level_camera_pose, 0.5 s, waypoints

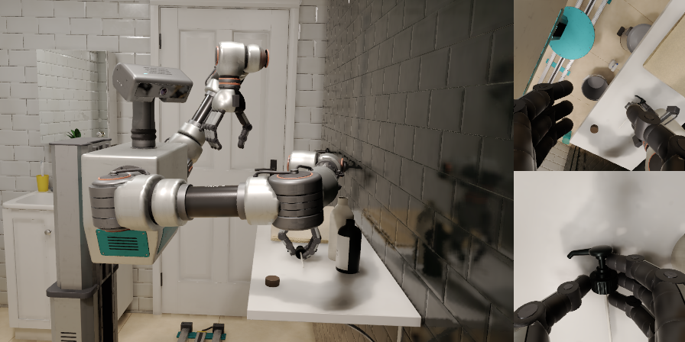R 125 387 1123, 0 100 0, 100 0 -7, 24, tips 0 -17 143, 23 16 145, 0 25 147, -23 15 144. L -76 106 1196, 0 100 0, 90 0 44, 56, tips 0 38 145, 23 -36 146, 0 -36 146, -23 -36 146. Base. Camera 1419, 0 15 99, 100 -3 0
R531597531500600500600500493024t500500500i500500500m500500500r500500500 L481527549500600500590500544056t500500500i500500500m500500500r500500500 B500500500

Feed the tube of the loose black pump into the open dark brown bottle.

R526596531500600500600500493011t500497502i500503501m500493499r500504502 L481527549500600500590500544057
